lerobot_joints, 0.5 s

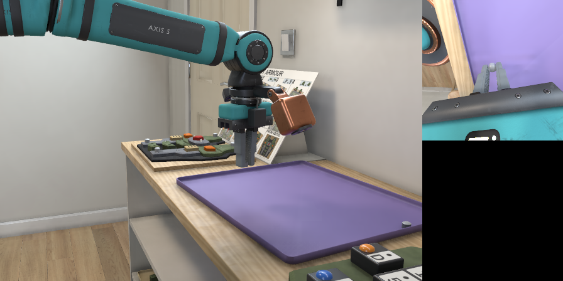R joints -15 -6 108 -1 78 77, 569 135 102, 0 -1 -100, 88 47 0, 15. Base. Camera 372 -739 333, 14 97 -21, 99 -14 0
{"j1.pos": -15.1, "j2.pos": -6.4, "j3.pos": 108.3, "j4.pos": -0.6, "j5.pos": 78.1, "j6.pos": 77.1, "grip.pos": 14, "forward.pos": 0.0, "left.pos": 0.0, "turn_left.pos": 0.0}

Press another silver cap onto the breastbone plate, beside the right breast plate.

{"j1.pos": -32.0, "j2.pos": -1.2, "j3.pos": 103.1, "j4.pos": -0.2, "j5.pos": 78.0, "j6.pos": 94.4, "grip.pos": 6, "forward.pos": 0.0, "left.pos": 0.2, "turn_left.pos": 0.0}
